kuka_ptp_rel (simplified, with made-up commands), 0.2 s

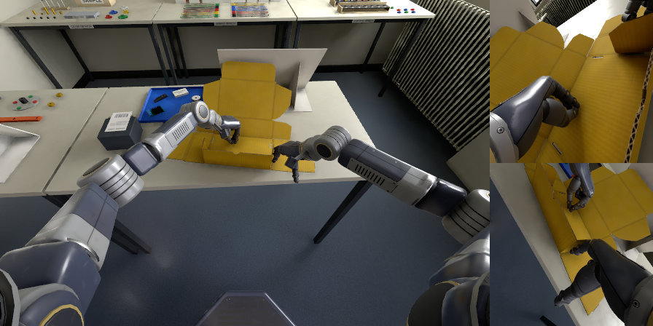R joints 48 67 -94 88 61 -50 12, 540 -140 884, -3 0 -100, 84 54 -3, 96, tips 15 -12 123, 23 99 126, 6 106 125, -10 41 66, -22 40 60. L joints 11 66 -68 34 83 -45 -38, 693 47 867, 6 -6 -100, -68 73 -9, 0, tips 15 -39 123, 23 -49 125, 6 -47 124, -9 -40 65, -21 -39 58. Torso joints 607. Base. Head 0 52. Camera 106 -1 1462, 62 0 -78, 0 -100 0

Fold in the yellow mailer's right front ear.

R: PTP_REL {A1 -6.28, A2 0.49, A3 2.79, A4 -2.96, A5 -0.90, A6 -5.42, A7 9.48}
R: GRIP(95.8)
R: SET_index({index_x 0.5, index_y 0.9, index_z 0.4})
L: PTP_REL {A1 -0.09, A2 0.03, A3 0.05, A4 -0.18, A5 0.07, A6 -0.01, A7 -0.11}
L: SET_thumb({thumb_x -0.5, thumb_y -3.2, thumb_z 0.1})
